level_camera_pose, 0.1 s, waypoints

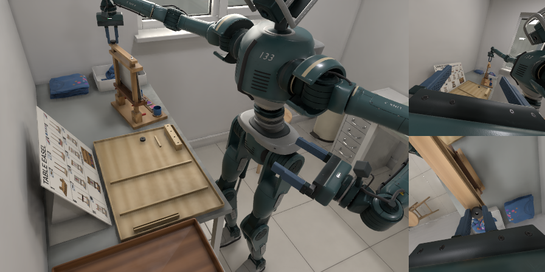R -392 517 1361, 1 100 -1, -96 1 -27, 24. L 221 434 508, -77 -14 62, 63 0 78, 110. Base. Camera 876, 4 61 79, 100 -6 0
R402629590501600499404501473024 L555608377423486562563500578110 B500500500

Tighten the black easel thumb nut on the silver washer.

R402629590501600499402501479021 L555608377424486563564500577110
